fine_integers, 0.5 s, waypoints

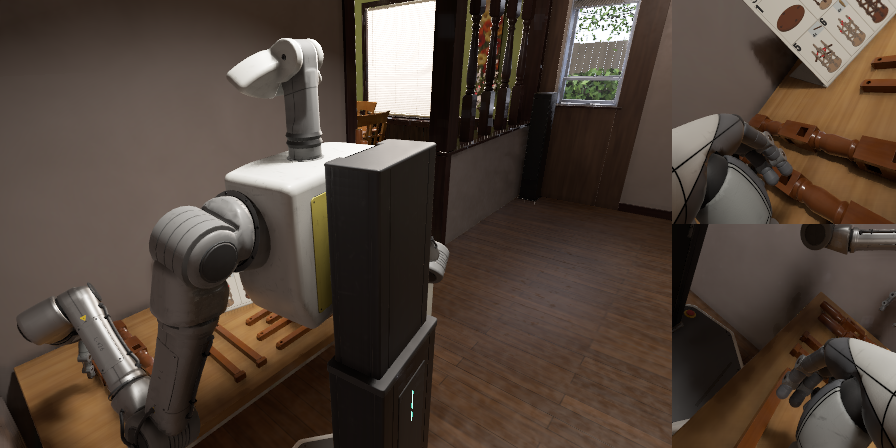R 293 -278 704, -1 0 -100, 1 100 0, 60, tips 13 14 134, 25 89 135, 7 90 135, -11 90 132. L 550 278 738, 0 0 -100, -76 65 0, 59, tips 12 -13 134, 25 -88 135, 6 -88 135, -11 -89 131. Base. Camera -409 541 1411, 55 -74 -39, -82 -58 -4
29315,-27750,70407,-185,-31359,14,5999,1255,1359,13366,2503,8929,13500,683,9028,13487,-1095,8956,13152,54991,27774,73840,-13128,28516,38,5891,1243,-1278,13351,2539,-8794,13537,614,-8784,13483,-1125,-8862,13111,0,0,0

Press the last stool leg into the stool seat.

38932,-11447,72191,-1236,-31411,-4,5909,1230,1306,13362,2505,8814,13500,683,8828,13487,-1096,8888,13151,55019,27839,73805,-13128,28520,34,5920,1201,-1232,13345,2537,-8805,13538,612,-8786,13480,-1123,-8875,13113,4,3,-1
